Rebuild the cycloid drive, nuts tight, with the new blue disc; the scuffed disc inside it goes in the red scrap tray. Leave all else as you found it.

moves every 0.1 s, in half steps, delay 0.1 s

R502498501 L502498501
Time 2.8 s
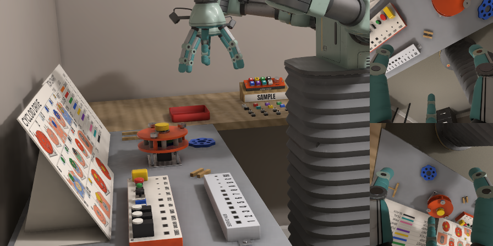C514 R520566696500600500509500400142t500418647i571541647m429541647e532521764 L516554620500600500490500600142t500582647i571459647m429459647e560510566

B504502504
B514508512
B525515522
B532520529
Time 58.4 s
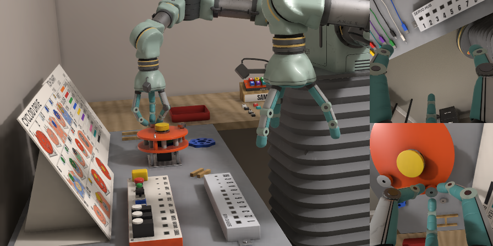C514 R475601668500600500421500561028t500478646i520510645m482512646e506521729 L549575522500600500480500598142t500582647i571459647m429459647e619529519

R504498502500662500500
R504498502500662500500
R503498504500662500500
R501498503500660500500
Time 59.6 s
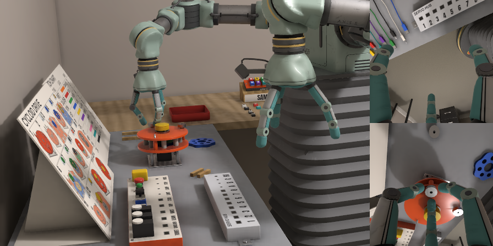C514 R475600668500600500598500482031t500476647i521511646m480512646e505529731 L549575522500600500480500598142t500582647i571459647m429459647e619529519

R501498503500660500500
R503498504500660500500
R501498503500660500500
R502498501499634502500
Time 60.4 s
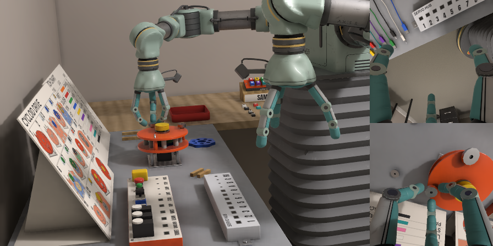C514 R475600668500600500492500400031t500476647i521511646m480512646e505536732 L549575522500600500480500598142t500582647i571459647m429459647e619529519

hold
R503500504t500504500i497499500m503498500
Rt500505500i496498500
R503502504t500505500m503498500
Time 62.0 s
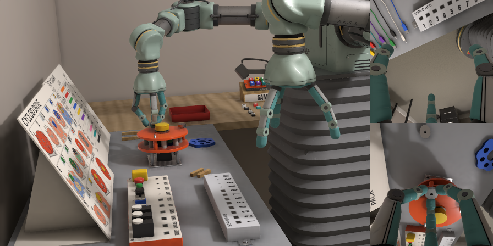C514 R475602668500600500599500484018t500483646i515509645m485508645e505530731 L549575522500600500480500598142t500582647i571459647m429459647e619529519

R503498504500344500500i484488490
R503496504500344500500
R503496504500344500500
R501498503500344500500
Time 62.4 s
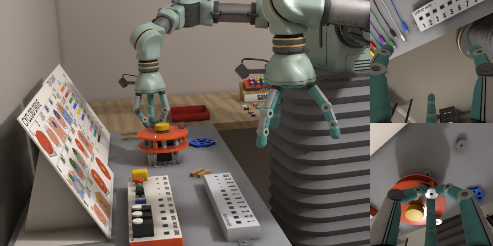C514 R475602668500600500576500565018t500483646i515508645m485508645e505526730 L549575522500600500480500598142t500582647i571459647m429459647e619529519

R501498503500344500500
R501498503500344500500
R501496503500344500500
R501498503500344500500
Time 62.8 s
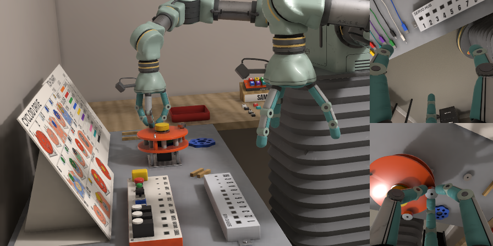C514 R475602668500600500501500600018t500483646i515508645m485508645e505524729 L549575522500600500480500598142t500582647i571459647m429459647e619529519

R501498503500344500500m518494491
R501498503500344500500
R501498503500344500500
R501496503500344500500
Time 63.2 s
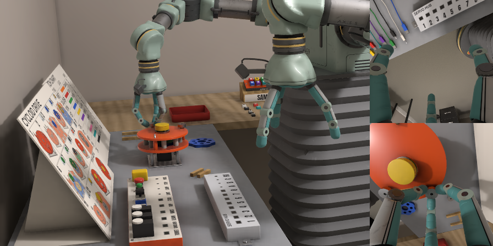C514 R475602668500600500425500566018t500483646i515508645m485508645e505521729 L549575522500600500480500598142t500582647i571459647m429459647e619529519

R501498503500344500500
R501498503500344500500
R502498501500352500500
R502498501500390500500
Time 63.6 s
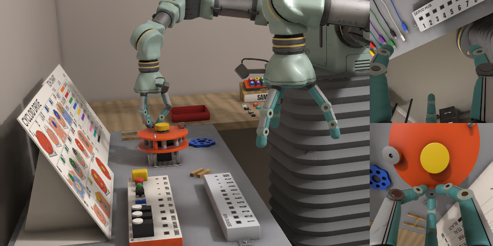C514 R475602669500600500401500486018t500483646i515508645m486508645e506519728 L549575522500600500480500598142t500582647i571459647m429459647e619529519

hold
hold
hold
hold
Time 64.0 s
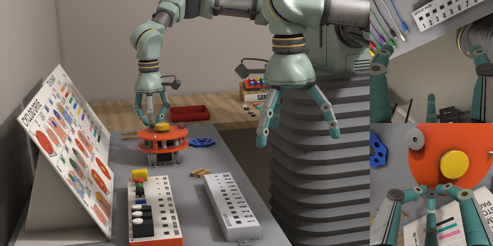C514 R475602669500600500413500451018t500483646i515508645m485508645e506519728 L549575522500600500480500598142t500582647i571459647m429459647e619529519

hold
R502492501t500507497i491494496m509497496
R502488501500508500500t500499500i499500500m501500500
R502486501500548500500t500498500i501501500m499501500
R502488501500596500500t500498500i502501500m498501500
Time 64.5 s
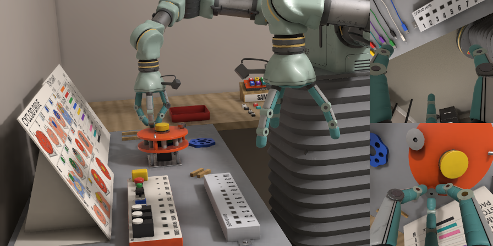C514 R475601668500600500412500453021t500482646i516509646m484509646e506518728 L549575522500600500480500598142t500582647i571459647m429459647e619529519

R501492503500634500500t500497499i503502499m498501499
R503496504500652500500i503501500
R503500504500658500500t500497500i503501500m497501500
R501498503499658502500t500498501i502501501m497502501
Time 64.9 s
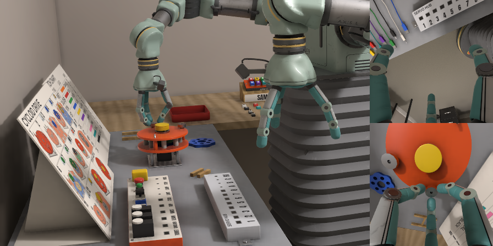C514 R475600668500600500402500521026t500478645i519510646m482510645e506519728 L549575522500600500480500598142t500582647i571459647m429459647e619529519

R501500503499660502500t500498501i502502501
R503498504500660500500
R503498504500660500500
R502496501500660500500
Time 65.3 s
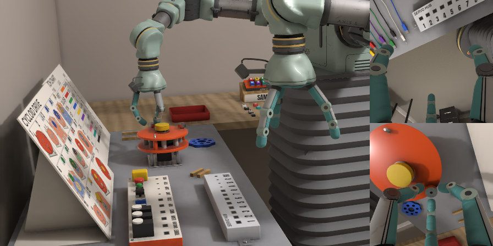C514 R475600668500600500454500589031t500476646i521512646m480512646e506521729 L549575522500600500480500598142t500582647i571459647m429459647e619529519

R501498503500660500500
R501498503500660500500
R503498504500660500500
R504498502500660500500
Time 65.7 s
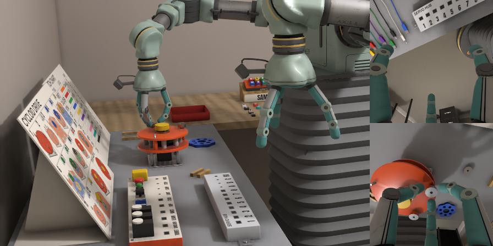C514 R475600668501600500539499592031t500476646i521512646m480512646e505523729 L549575522500600500480500598142t500582647i571459647m429459647e619529519

R504498502500660500500
R502498501500660500500
R501498503502660501500
R501498503502660501500
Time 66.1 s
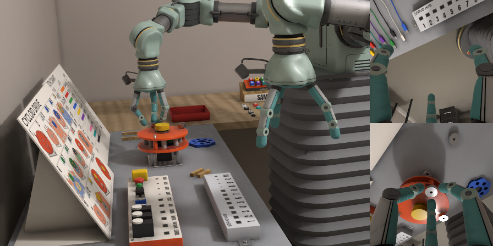C514 R475600668501600500596499528031t500476646i521512646m480512646e505526730 L549575522500600500480500598142t500582647i571459647m429459647e619529519

R503498504500662500500
R502498501499662502500
R502498501500660500500
R504498502500660500500
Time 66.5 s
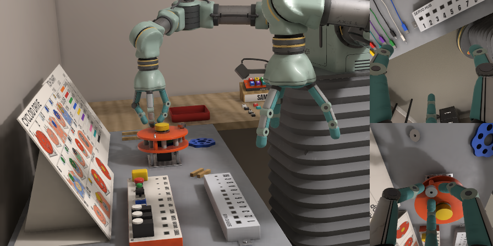C514 R475600668500600500582500443031t500476646i521512646m480512646e505529731 L549575522500600500480500598142t500582647i571459647m429459647e619529519

R501496503500660500500
R503498504500652500500
R501498503500612500500
hold
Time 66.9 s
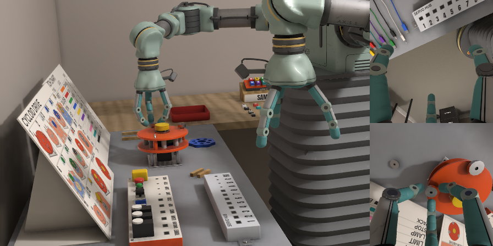C514 R475600668500600500510500401031t500476646i521512646m480512646e505533732 L549575522500600500480500598142t500582647i571459647m429459647e619529519

hold
hold
hold
hold
